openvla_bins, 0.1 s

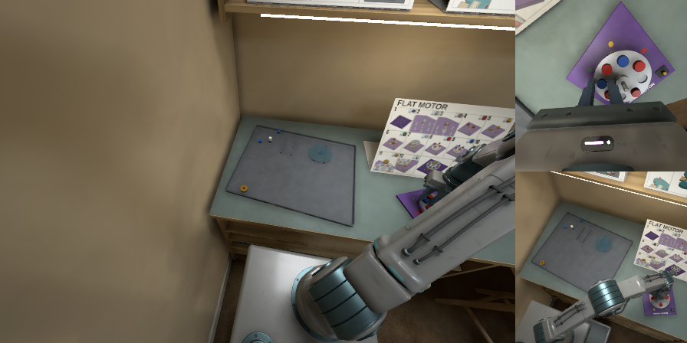R 617 102 709, 0 60 80, 85 42 -31, 24. Base. Camera 683, 0 -60 -80

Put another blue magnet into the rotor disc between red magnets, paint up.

128 122 120 128 128 128 78 128 128 128
